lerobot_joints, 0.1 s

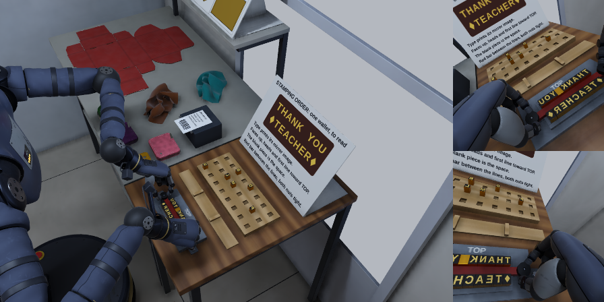R joints 14 72 -24 126 42 -65 69, 480 -319 37, 9 23 -97, 95 -30 2, 8, tips 13 30 124, 15 61 125, 7 45 62, -10 43 56, -22 42 51. L joints 77 3 -94 104 36 -84 108, 457 -147 38, 2 -24 -97, -100 2 -3, 7, tips 19 -31 124, 16 -63 125, 7 -45 62, -10 -43 56, -22 -42 51. Torso joints 630. Camera 347 -934 1061, 26 63 -73, 92 -38 0
{"right_j1.pos": 14.5, "right_j2.pos": 71.7, "right_j3.pos": -23.8, "right_j4.pos": 126.2, "right_j5.pos": 42.5, "right_j6.pos": -64.6, "right_j7.pos": 69.2, "right_grip.pos": 8, "right_thumb_x.pos": 13.4, "right_thumb_y.pos": 29.6, "right_thumb_z.pos": 123.7, "right_index_x.pos": 15.5, "right_index_y.pos": 60.7, "right_index_z.pos": 124.9, "right_middle_x.pos": 7.0, "right_middle_y.pos": 44.8, "right_middle_z.pos": 62.2, "right_ring_x.pos": -10.5, "right_ring_y.pos": 42.6, "right_ring_z.pos": 55.7, "right_little_x.pos": -22.0, "right_little_y.pos": 41.8, "right_little_z.pos": 50.8, "left_j1.pos": 77.1, "left_j2.pos": 3.4, "left_j3.pos": -94.4, "left_j4.pos": 104.2, "left_j5.pos": 35.6, "left_j6.pos": -84.3, "left_j7.pos": 107.9, "left_grip.pos": 8, "left_thumb_x.pos": 18.6, "left_thumb_y.pos": -31.4, "left_thumb_z.pos": 124.1, "left_index_x.pos": 15.8, "left_index_y.pos": -62.6, "left_index_z.pos": 124.9, "left_middle_x.pos": 6.9, "left_middle_y.pos": -44.7, "left_middle_z.pos": 62.4, "left_ring_x.pos": -10.4, "left_ring_y.pos": -42.8, "left_ring_z.pos": 55.7, "left_little_x.pos": -22.0, "left_little_y.pos": -41.9, "left_little_z.pos": 50.7, "t1.pos": 630.0}

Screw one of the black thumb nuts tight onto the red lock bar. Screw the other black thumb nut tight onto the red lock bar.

{"right_j1.pos": 15.6, "right_j2.pos": 69.1, "right_j3.pos": -24.4, "right_j4.pos": 127.3, "right_j5.pos": 38.5, "right_j6.pos": -69.4, "right_j7.pos": 73.5, "right_grip.pos": 0, "right_thumb_x.pos": 23.9, "right_thumb_y.pos": 63.9, "right_thumb_z.pos": 108.6, "right_index_x.pos": 21.9, "right_index_y.pos": 30.9, "right_index_z.pos": 110.1, "right_middle_x.pos": 6.9, "right_middle_y.pos": 44.9, "right_middle_z.pos": 62.1, "right_ring_x.pos": -10.7, "right_ring_y.pos": 42.8, "right_ring_z.pos": 55.3, "right_little_x.pos": -21.6, "right_little_y.pos": 41.9, "right_little_z.pos": 51.0, "left_j1.pos": 77.4, "left_j2.pos": 5.1, "left_j3.pos": -94.4, "left_j4.pos": 105.0, "left_j5.pos": 36.2, "left_j6.pos": -80.9, "left_j7.pos": 104.3, "left_grip.pos": 0, "left_thumb_x.pos": 17.5, "left_thumb_y.pos": -63.8, "left_thumb_z.pos": 109.2, "left_index_x.pos": 21.2, "left_index_y.pos": -30.5, "left_index_z.pos": 108.9, "left_middle_x.pos": 6.9, "left_middle_y.pos": -44.8, "left_middle_z.pos": 62.4, "left_ring_x.pos": -10.6, "left_ring_y.pos": -43.0, "left_ring_z.pos": 55.6, "left_little_x.pos": -21.6, "left_little_y.pos": -41.9, "left_little_z.pos": 50.6, "t1.pos": 630.1}
